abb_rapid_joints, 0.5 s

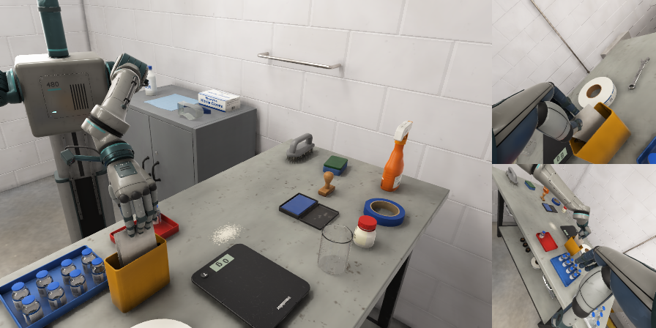R joints 147 72 61 104 -33 -89 13, 489 -250 324, 0 0 -100, 71 70 0, 93, tips 15 -10 122, 21 103 119, 4 105 123, -13 105 119, -28 101 98. L joints 109 -7 34 34 101 47 -142, 804 34 164, 22 2 -98, -97 -10 -22, 0, tips 15 -40 121, 22 -56 121, 4 -54 122, -12 -51 119, -28 -53 107. Torso joints 843. Camera 1396 -60 591, -77 45 -45, 50 87 2
T_ROB_R: MoveAbsJ [147.1,71.6,60.8,103.5,-33.4,-88.7,13.2], vmax, fine, tool0;
T_ROB_R: g_MoveTo 93.1;
T_ROB_R: Set_thumb [14.9,-9.7,122.0];
T_ROB_R: Set_index [21.3,103.4,119.1];
T_ROB_R: Set_middle [4.0,104.9,122.9];
T_ROB_R: Set_ring [-12.5,105.4,119.5];
T_ROB_R: Set_little [-28.4,101.5,98.4];
T_ROB_L: MoveAbsJ [108.9,-6.7,33.9,33.9,100.9,46.7,-141.9], vmax, fine, tool0;
T_ROB_L: g_MoveTo 0.1;
T_ROB_L: Set_thumb [15.3,-39.6,121.2];
T_ROB_L: Set_index [21.6,-55.6,121.3];
T_ROB_L: Set_middle [3.9,-53.8,122.1];
T_ROB_L: Set_ring [-12.5,-51.5,119.2];
T_ROB_L: Set_little [-27.8,-53.0,106.8];
Set_torso [842.9];

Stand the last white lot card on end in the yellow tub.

T_ROB_R: MoveAbsJ [147.0,71.5,60.7,103.4,-33.4,-88.7,13.2], vmax, fine, tool0;
T_ROB_R: Set_thumb [14.8,-9.7,122.0];
T_ROB_L: MoveAbsJ [107.8,-6.9,33.7,33.5,100.6,46.1,-141.3], vmax, fine, tool0;
T_ROB_L: g_MoveTo 0.0;
T_ROB_L: Set_thumb [14.5,-53.6,115.2];
T_ROB_L: Set_index [20.6,-48.8,119.6];
T_ROB_L: Set_middle [4.4,-50.1,120.5];
T_ROB_L: Set_ring [-12.0,-50.3,119.1];
T_ROB_L: Set_little [-27.6,-53.4,106.8];
